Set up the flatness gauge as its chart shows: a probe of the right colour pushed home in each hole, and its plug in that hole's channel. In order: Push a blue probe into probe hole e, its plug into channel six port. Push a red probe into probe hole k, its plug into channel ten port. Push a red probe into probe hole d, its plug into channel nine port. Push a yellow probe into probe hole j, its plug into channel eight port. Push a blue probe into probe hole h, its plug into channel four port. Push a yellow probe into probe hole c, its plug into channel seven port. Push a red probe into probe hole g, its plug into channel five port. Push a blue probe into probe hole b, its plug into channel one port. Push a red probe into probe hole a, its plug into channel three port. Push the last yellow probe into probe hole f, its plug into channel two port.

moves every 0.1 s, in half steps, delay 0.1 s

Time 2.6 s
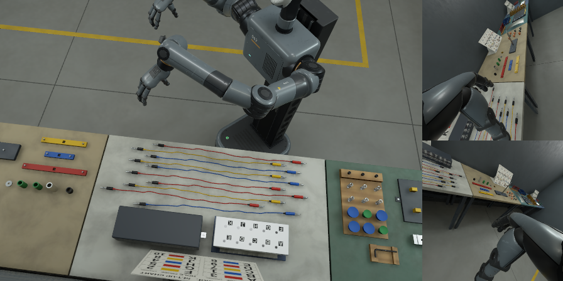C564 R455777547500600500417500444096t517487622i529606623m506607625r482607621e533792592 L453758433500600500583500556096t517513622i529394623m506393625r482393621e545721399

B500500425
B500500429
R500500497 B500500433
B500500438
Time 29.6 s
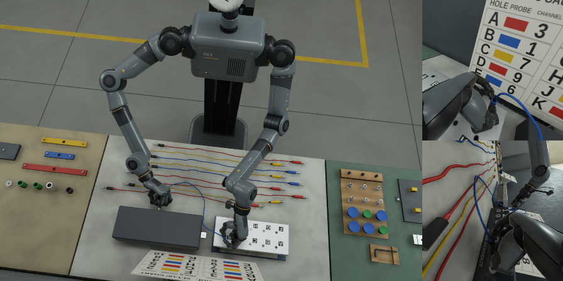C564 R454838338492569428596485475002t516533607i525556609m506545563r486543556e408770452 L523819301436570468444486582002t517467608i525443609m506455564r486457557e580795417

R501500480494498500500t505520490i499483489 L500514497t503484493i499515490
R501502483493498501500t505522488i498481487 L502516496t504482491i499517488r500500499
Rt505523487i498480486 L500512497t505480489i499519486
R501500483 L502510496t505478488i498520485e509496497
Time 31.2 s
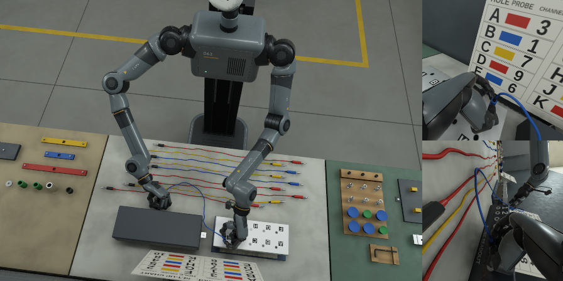C564 R453837334492565425596485477001t515533607i525556609m506545563r486543556e411772450 L523822301435569468444486582001t516467607i525443609m506455563r486457556e580794416

R499502479 L500530497501500499500
R501502477 L500526494
R501502475 L500526494
R500502473 L500528494
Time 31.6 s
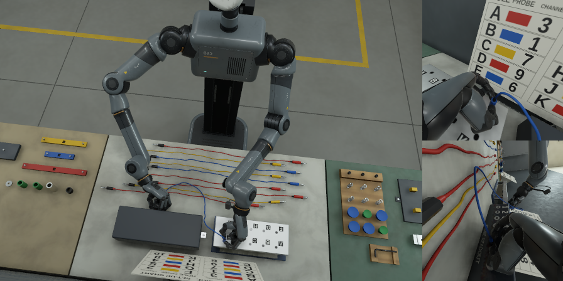C564 R453837333492565425596485477002t515533607i525556609m506545563r486543556e411772449 L523823301435569467444486582001t516466607i525443609m506455563r486457556e580794417

hold
hold
R502502482t502512495i499489494 L502524496t503489495i499512493
R503500489t499500500i500499500 L504516496t499500500i500501500
R504490504500502500500t500499500i500501500 L514502501504500496500t500501500i500499500
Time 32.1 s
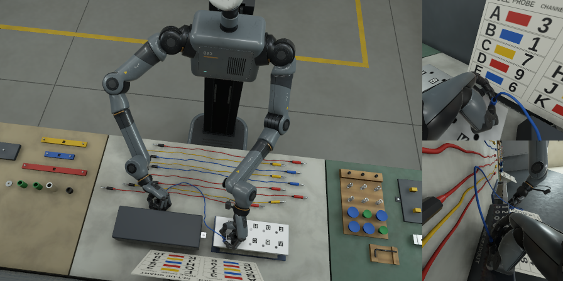C564 R453837333492565425596485477002t515532607i525556609m506545563r486543556e411772449 L523823301435569467444486582001t516467607i525443609m506455563r486457556e580794417

R505480523500506500500t500498500i500502500 L528486510505502493500t500502500i500498500
R503474538501516499500t500498500i500503500 L546470523502504485500t500502500i500497500
R501470545500526497500t500497500i500504500 L564470539504506475500t500503500i500495500m500500501r500500501
R498474542499536499500t501494500i501509500m500499505r500499504 L576482550506508465500t501506500i501492500m500501505r500501505e566500515
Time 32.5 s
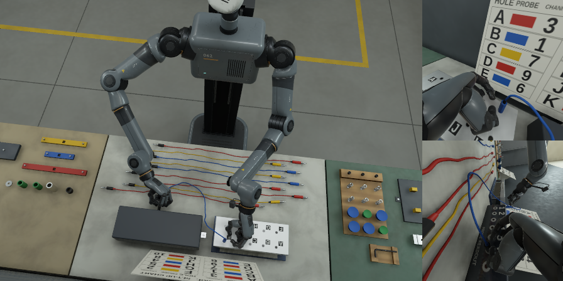C564 R454834338487566426594484469005t515530607i525558609m506545563r486543556e408773455 L531821304441575470444489582005t516469607i525441609m506455563r486457556e585795418

R496484537499544499500t502496500m500500506r500499505 L584496553507512455500t501505500m500500506r500501506
R492492532499550499500m500500506r500500506 L589510554510514449500m500500506r500501505
R489496529499552499500m500500506r500499506 L589514554510514449500t501501500m500500506r500501505
R490500531499554499500m500499505r500499505 L588516557509512448500m500501505r500501505
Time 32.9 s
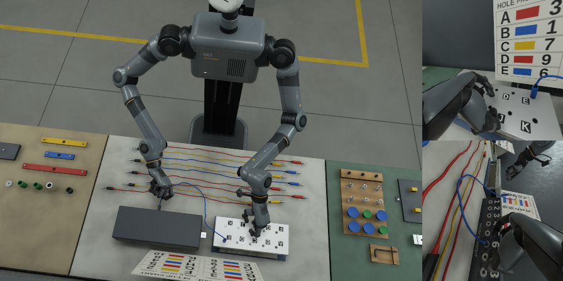C564 R452831346465566434579482441013t517526607i526566609m506545569r487542562e414789471 L549821316467592479450502586013t516474607i526434609m506455570r487459562e599795422

R492502529499554499500m500499504e581570534 L588516557510512447500m500501504
R493502528499554499500 L586520557510514447500
R495504527499554499500m500500501r500500501 L583520554509514448500m500500501
R495506527501552499500m500500501 L583522554510512447500e558478528
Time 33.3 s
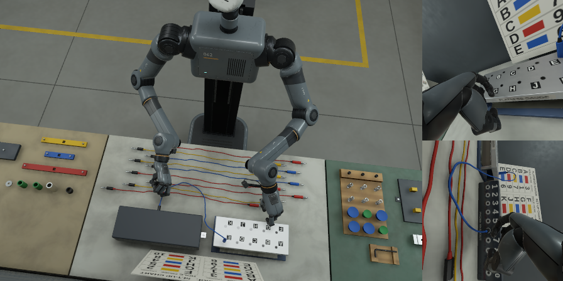C564 R450831354444567451550481416013t517526607i526567609m506544574r487541566e430804479 L569825328503599486462514591013t517474607i526433609m506457574r487460567e612794428

R495504527501552499500 L584520556510512447500
R495506527499552499500 L584522556509512448500
R498508527499552499500 L586524557509512448500
R499510525500552500500 L583528554510512449500
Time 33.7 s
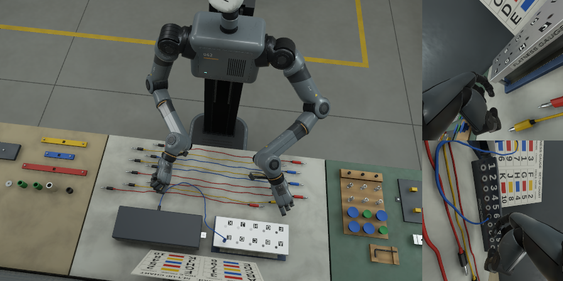C564 R447832360432568472519480404013t517526607i526567609m506544575r487541567e446811479 L586829338535593489475520595013t517474607i526433609m506456575r487460567e624789435

R499512523501548499500e551510472 L577530551509512451500
R499516520501540499500e527502470 L566530545507510458500
R501520516500532500500e507498472 L551528534505508468500
R498520510500522500500e504498480 L530526521505504479500
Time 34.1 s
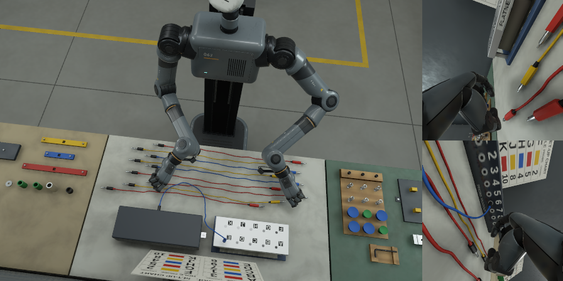C564 R446835366428569499482480404013t517526607i526567609m506544575r487541567e456813475 L605835350566574489492521597013t517474607i526433609m506456575r487460567e632784442

R498518504500510500500 L515522510503502489500
R500510500500504500500
L501504501
hold
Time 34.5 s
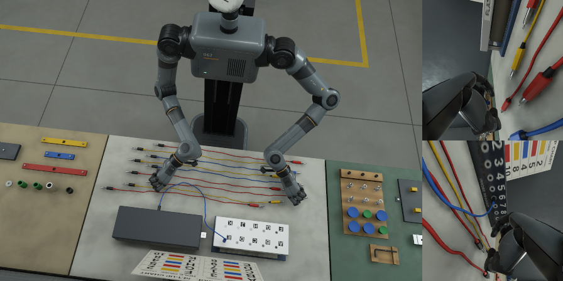C564 R446838368428569505475480405013t517526607i526567609m506544575r487541567e456813472 L609838352571569489496520598013t517474607i526433609m506456575r487460567e634784444

hold
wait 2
R500506500500496500500 L500508500
R500514503500492500500 L500516500
R500522503500490500500 L499522501
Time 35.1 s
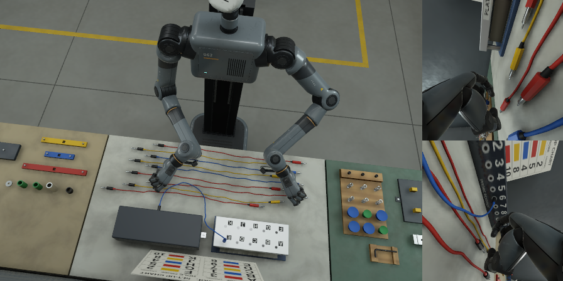C564 R446839368428569503476480405013t517526607i526567609m506544575r487541567e456813472 L609840352571569490495520598013t517474607i526433609m506456575r487460567e633784444

R501524501500490500500 L499524501
R500526500 L501526501
R500524500 L500524500e496502496
R500518500 L500518500
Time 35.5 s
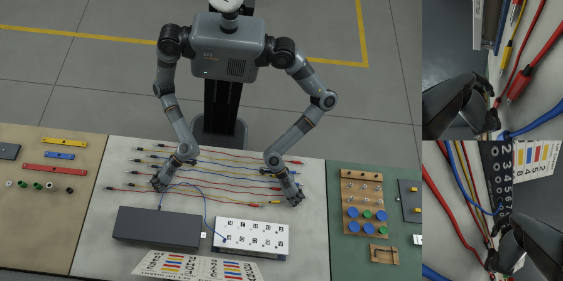C564 R446844368427569500482480404013t517526607i526567609m506544575r487541567e454813475 L609845352571569490495520598013t517474607i526433609m506456575r487460567e632786444

R500512500 L500510500
L501506501
hold
hold
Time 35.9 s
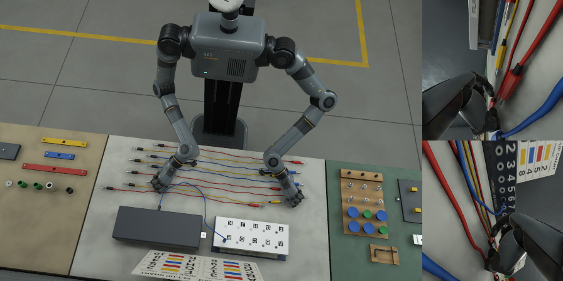C564 R446846368427569500482480404012t517526607i526567609m506544575r487541567e455813475 L609847352571569489495520598012t517474607i526433609m506456575r487460567e631786443

R500502500500498500500t501500501 L500502500
Lt501501501
Rt501499501 L500502500
Rt501502500i500497500 Lt501498501i500503500
Rt501505500i500495500 Lt501496501i500505500
Li500505500
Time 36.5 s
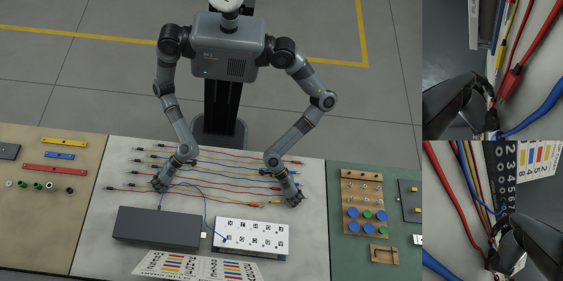C564 R446846368428569499482480404012t517527608i526566609m506544575r487541567e454813475 L609847352571569489495520598012t517473607i526434609m506456575r487460567e631786443

Ri499495500 Li500505500
Rt500502500i499495500 Lt500498500i499505500
Ri500495500 Li499505500
Rt500501500i500495500 L500504500t500498500i499505500
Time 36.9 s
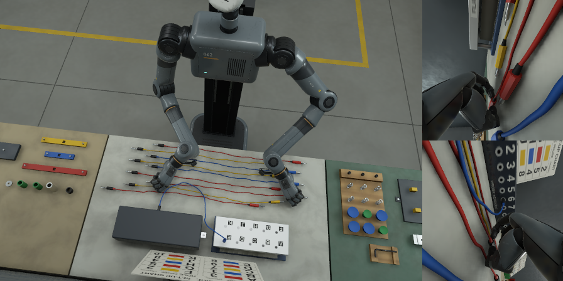C564 R446846368428569499482480404005t517531608i525562609m506544575r487541567e454813475 L609847352571569489495520598006t517470608i525439609m506456575r487460567e631786443

Rt500503500i499495500 Lt500497500i499505500
Ri500499500 L501506501t501500499i500502499
Rt500500499i500498499 L501506501503500500500t501497498i500503498m500500498r500500498
R499506501t501503498i500496498m500500499r500500499 Lt501495497i499505497m500500497r500500497
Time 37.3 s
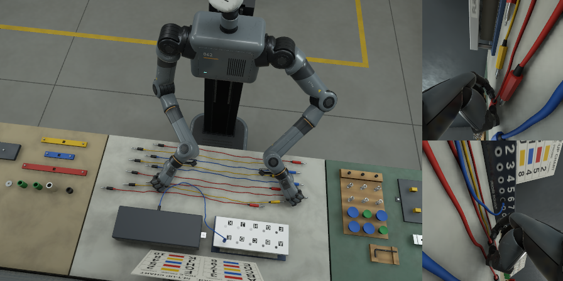C564 R446846368428569499482479404002t517533608i525558610m506544575r487541567e454813475 L609846352571569489495520598003t517468608i525443609m506456575r487460567e631786443

Rt501505498i499493497m500500497r500500497
R500506500t501506498i499492497 Lt501494498i500506498m500500497r500500497
Rm500500497r500500497 Lm500500497r500500497
R499508501m500500497r500500497 Lm500500497
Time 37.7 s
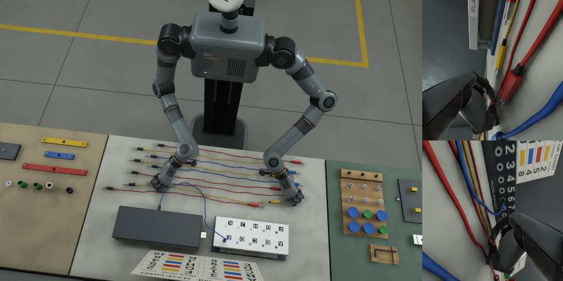C564 R446846367427569499482479404001t517533607i525558609m506544572r487541564e454813475 L609847352571570490495519598002t517468607i525443609m506456572r487460563e631786443

Rm500500497 Li500507497m500500497r500500497
Rt501506497m500500497r500500497
Lm500500497r500500497
Rm500500497r500500497
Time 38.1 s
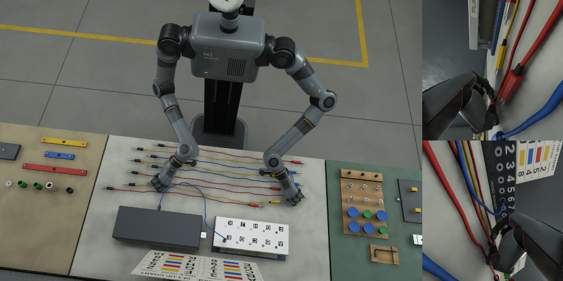C564 R446846367427569498482479404001t517533607i525557609m506544569r487541561e454813475 L609846352571570490495519598001t517467607i525443609m506456568r487459560e631786443

Lm500500497r500499498
hold
R500506503t502507497i500492496m500500497r500501498 Lt501493498i499508496m500499498
R499496501t502509497i499490495 L499496501t501492497i499509495r500499499
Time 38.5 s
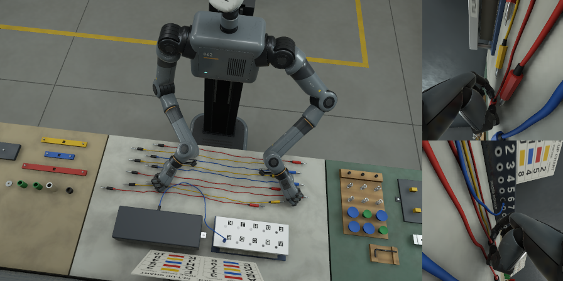C564 R446846367428569498482479404001t517533607i525557609m506544566r487541558e454813475 L609846352571570490495519598001t517467607i525443609m506456565r487459557e631786443

R497484503503498500500t502509496m500501498 L494482500500500503500
R493468498503490500500r500501499 L485460492498498510500r500499499
R487454495500482500500t502510496i499490494 L469442485495496518500t501495498i499506497
R479456492500470500500t502509496i499491495 L443436474495492532500t502497499i500505498
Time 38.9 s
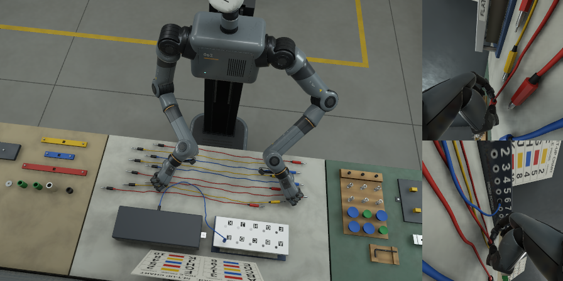C564 R446841367428569496487481403001t516533608i525557610m506545564r487542556e453813476 L606841351567573490493520598002t516467607i525443609m506455564r486458556e632785443

R472464490503460500500 L421438464494488544500
R469474488503452500500 L411444457492486551500r500500501e466518466
R469482488503450500500i499490494 L408454457491488552500t501496499e462520467
R469488488501450501500t502510496 L408460457490488553500i500505497e456524470
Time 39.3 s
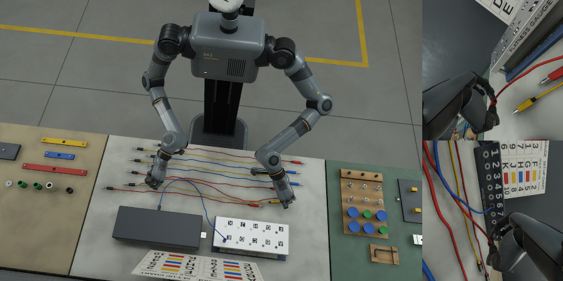C564 R440834364432569476517483403001t516533608i525557610m506545564r486542556e442809482 L589829344541591491478520596002t517468607i525444609m506455564r486457557e627788438

R469492488500448500500 L410464458490486553500t501494498i500506496e452526471
R469496488501448499500 L411466457491486555500t501493497i499507496r500500499e447524473
R469496488503450500500 L410468456490488553500t501492497i499508496e444522475
R469498488503448500500 L407470455490488553500i499509495e443520477
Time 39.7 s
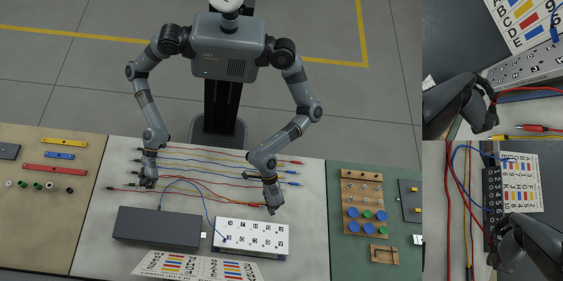C564 R434832361445569453552484416001t516533608i525557610m506545564r486542556e424799487 L568822334503599487462514591002t517468607i525444609m506455564r486457557e617793432

R471500486504448499500 L410472458491488552500t502491496e443520479
R469500485504448499500 L408470457491486555500i499509494e441518481
R469502485501450499500 L410474458490486553500
R467506482501450499500 L410478458490488553500
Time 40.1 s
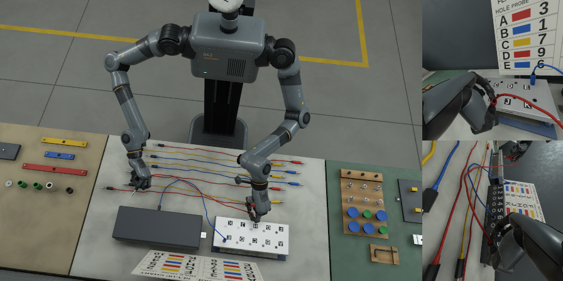C564 R429832357466570437580486441001t516533608i525557610m506545564r486542556e406779484 L546816325467592479450501587002t516468607i525444609m506455564r486457556e604797427

R467512479504452499500 L414486460490488551500
R466516475503460500500 L426498465493490542500
R471524475503470500500 L443510474495492532500
R484524480503482500500t502509496i499492495 L468514486495494521500
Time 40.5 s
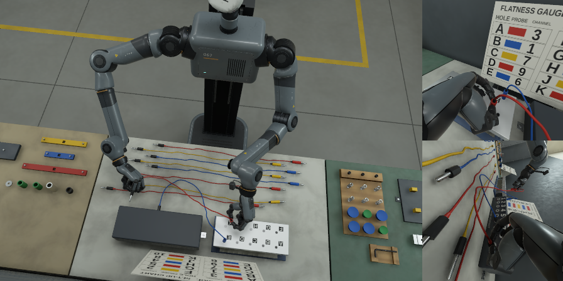C564 R423834352487571430594487468001t516533608i525556610m506545564r486542556e399759469 L528813317440575471445488583002t516468607i525444609m506455564r486457556e591800425

R492518486503492500500t502508497 L487516495
R500510494t502507497i499493496 Lt503492498i500508495
Rt502505498i500495497 L500502503499500501500t502495499i499506497
Lt502496499i499505497
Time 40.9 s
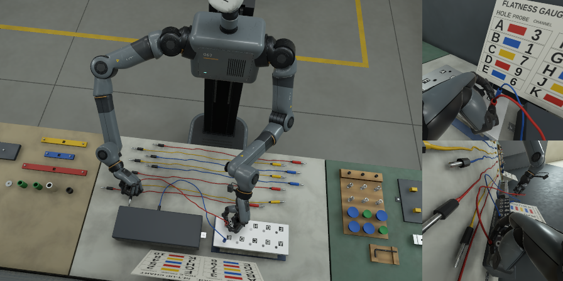C564 R422838349491572431596487474001t516533608i525556610m506545564r486542556e401759462 L525815315436570469444485582002t516468607i525444609m506455564r486457556e587801426

Rr500500501 L500500500
Lr500500501
hold
R499498496497500500500 L501502499501500499500
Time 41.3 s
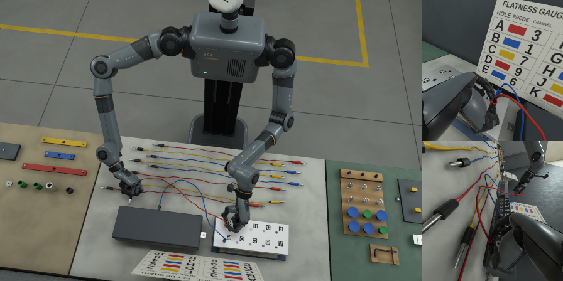C564 R422838349491572431596487474001t517533608i525557610m506545564r486542557e401759461 L525815315436570469444485582002t517468608i525444610m506455564r486457557e587801426

R497496491494502500500
R498496489494504500500 L500504500501500499500
R499496487494504500500 L500508500
R499496484 L501512499501500499500
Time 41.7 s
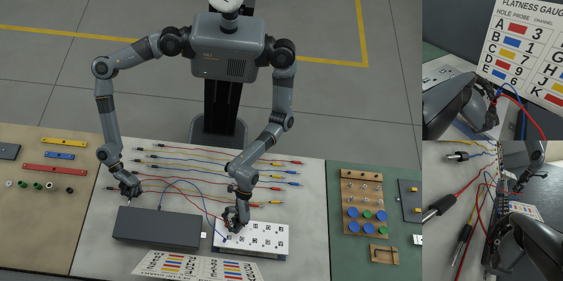C564 R421837348490570429595486473001t517533608i525557610m506545564r486542557e401761462 L525816315436571469444485582002t517468608i525444610m506455564r486457557e587801426

R501498486 L501514499
R500498489 L500510500
R499500493 L500508500
R499500496
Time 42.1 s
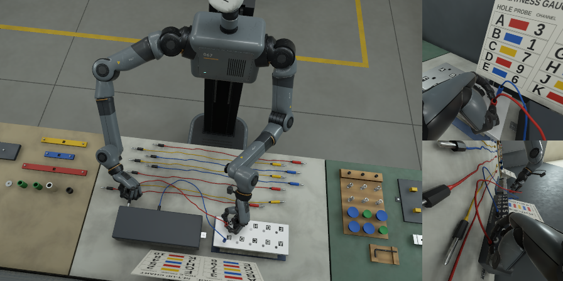C564 R421837345489569428595486472001t517533608i525557610m506545564r486542557e402762460 L525819315436571470444485582002t517468608i525444609m506455564r486457557e587801426

hold
hold
R502500496497500500500t501506497m500500501 L500506500t502495498i500506496m500500501e506498500
R500498492t502510495i499491495r500500501 L499510501t502491497i499509494e506500500
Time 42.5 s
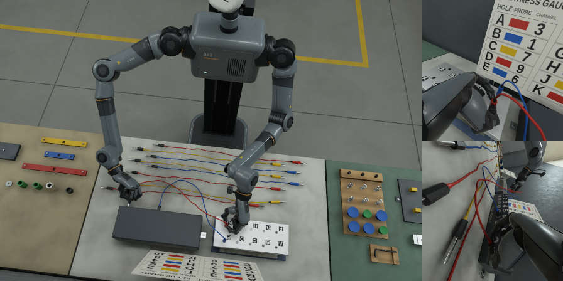C564 R421837344489568428595486472001t517533608i525557610m506545564r486542557e402762460 L525819315436571470444485582002t517468608i525444609m506455564r486457557e587801426

R500498489497500500500t502511494i499490494 L499510501t502487495i499512492
R499500484496500501500t502513494i499488493r500500499 L500512500t503485493i499514490
R498502483496500501500t503515493i499486492m500500499 L500514500t503482492i499516489m500500499
R499502484496500501500t503517491i499484490 L501516499t504480490i499518487r500500499
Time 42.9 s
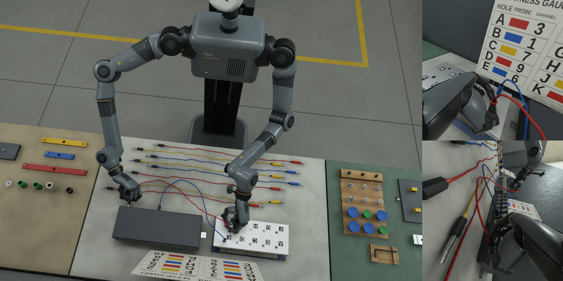C564 R421836343489566426595485473001t516533608i525557609m506545565r486542557e403764459 L525820315436571469444485582002t517468608i525444609m506455565r486457557e588801426

R500500489t504519490i499483488 L500512497t504479489i498520485
R500500489t504521488i498481487 L500510497t505478488i499521484
R499500487t504523487i498479485 L500510497
hold
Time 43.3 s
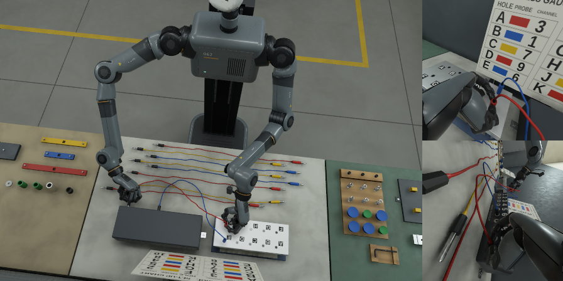C564 R421837342489565425595485473001t516533608i525557609m506545564r486542556e404765459 L525821315436571469444485582002t516467607i525444609m506455564r486457556e587801426

R500500489
hold
hold
R501500486 L502514496
R501500483 L502518496
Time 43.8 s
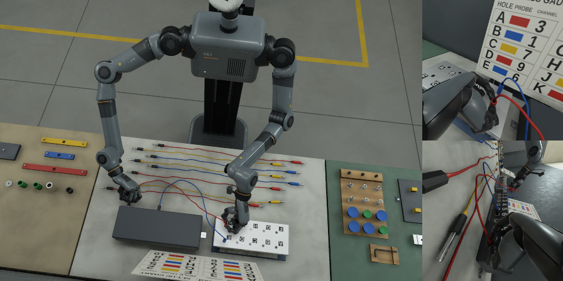C564 R421837342489565425595485473001t516533608i525557610m506545564r486542556e404765458 L525821315436571469444485582002t516467607i525444609m506455564r486457556e587801426

R499500479 L499520496
R498502477 L499522496
R499502476 L500526494
R498502474 L500530494
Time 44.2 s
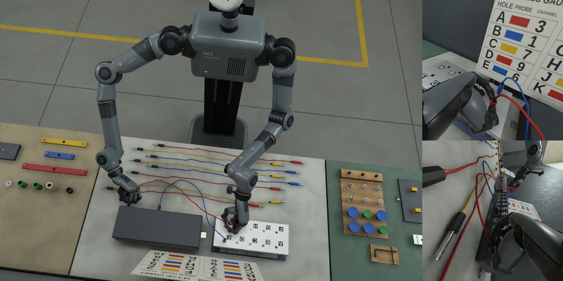C564 R421836341489565425595485473001t516533608i525556609m506545564r486542556e404765457 L525821315436570469444486582002t516468607i525444609m506455564r486457556e587801426

R499502476 L502532496
R501502477 L500524497
R499502482t506523486 L499528496
R498502480
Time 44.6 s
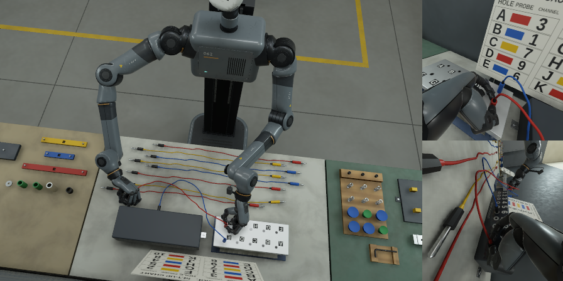C564 R421836339489565425595485473001t515533608i525556609m506545564r486542556e405766455 L525823315436570469444486582002t516468607i525444609m506455564r486457556e587802426

Li499520485
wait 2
R499500487t503513494i499489494 L500522497t502488495i499511494
R500498494t499500500i500499500 L504514499t500501500i500501500
R504490510500502500500t500499500i500501500 L513500505503500494500i500499500
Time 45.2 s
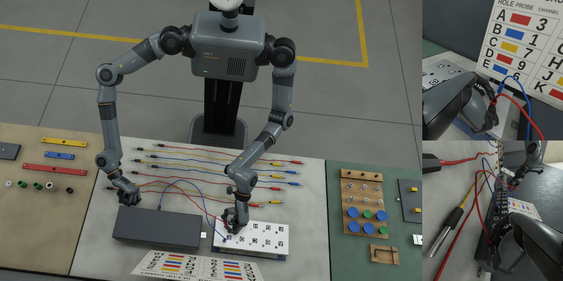C564 R421836339489565425595485473001t515533608i525556609m506545564r486542556e405765455 L525823315436570469444486582002t516467607i525444609m506455564r486457556e587802426

R509480527499506499500t500498500i500502500 L528484515503500492500t500502500i500498500
R517474547499514499500t500497500i500503500 L543466531502504487500t500502500i500497500
R520472560500522497500t501495500i501506500m500500502r500499502 L556470549502506479500t501505500i501492500m500501503r500501503e553498519
R526478566500530497500t501493500i501509500m500499506r500499505 L568484562504508469500t501506500i501491500m500501507r500501505e564496525
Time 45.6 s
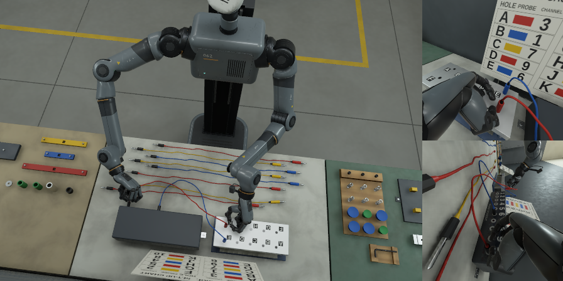C564 R422834342487565425594484470003t515532608i525557609m506545564r486542556e402764464 L529821317439574470444486582004t516469607i525443609m506455564r486457556e591802428

R530486568499536499500t502496500m500500506r500500506 L575496569506510462500t501503500m500502507r500500506
R527492568500542500500m500500506r500499505 L578506572507512458500m500500506r500501506
R523494569500546500500m500500506r500499505 L581512575507512455500m500500505r500501505
R524496570499546499500r500499504 L581514578509512454500r500501504
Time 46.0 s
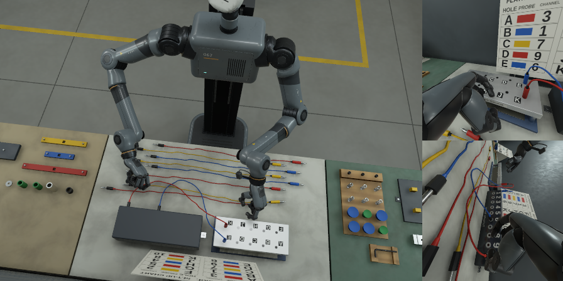C564 R429830358469566432583483446013t517526608i526566609m506544570r487542562e406778486 L547819333460589477448499585012t517474607i526434609m506457571r487458562e605802435

R526500569499548499500 L579516579509512454500e568478541
R527502568499548499500r500500502e629588574 L579518579509514454500e569472542
R530504568499548499500m500500501e638572563 L579520579510514452500e566470545
R531506566499548499500 L578520578509512451500e560468548
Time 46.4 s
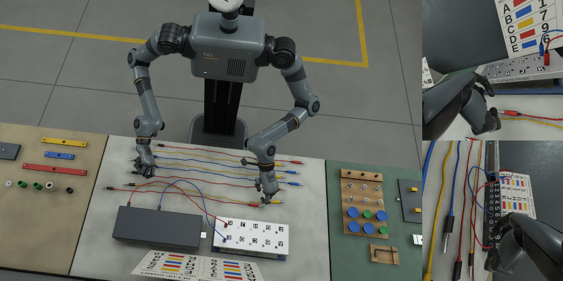C564 R433830374449567445560482422013t517526608i526567609m506544574r487541566e428798505 L564823349490598484458511590012t517474607i526433609m506457574r487459566e620798445

R533504565499548499500 L576520579507512452500e558464547
R534506566500548500500e636520538 L576520579507512452500e558458550
R537506564501546499500e598504532 L579522579507512452500e555452550
R539506562500546497500e559494525 L579522579509512454500e551448549
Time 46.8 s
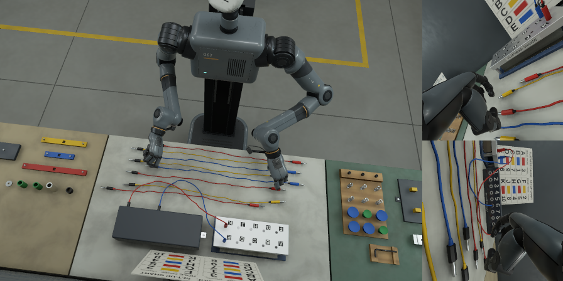C564 R439831390434567466529481406013t517526608i526567609m506544575r487540567e458807516 L582827367523596488472519594012t517474607i526433609m506457574r487459566e633790455

R536510562499546499500e532494520 L576524579509512454500e545446546
R536512562499544499500e515496510 L572526578509512454500e540446540
R536514559500542497500e506498503 L569528572507510455500e531450534
R532516549500536497500e499502496 L560530562506510462500
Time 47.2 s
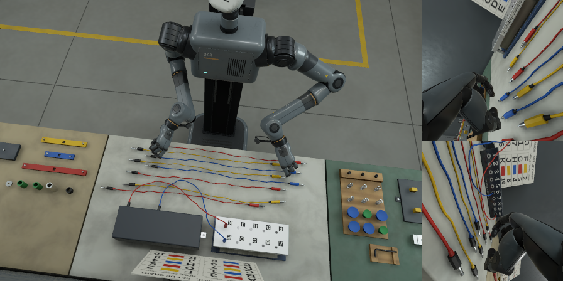C564 R445833405427568489496481402013t517526608i526567609m506544575r487540567e466805521 L600831383553584489487521597012t517474607i526433609m506457574r487459566e643778465

R527520538499528499500e496504493 L546530547505508470500
R519520523500518500500e492506491 L529526528505504482500
R511518509501508499500e489504491 L515520516503500492500
R506512500e493502493 L505510506500500497500
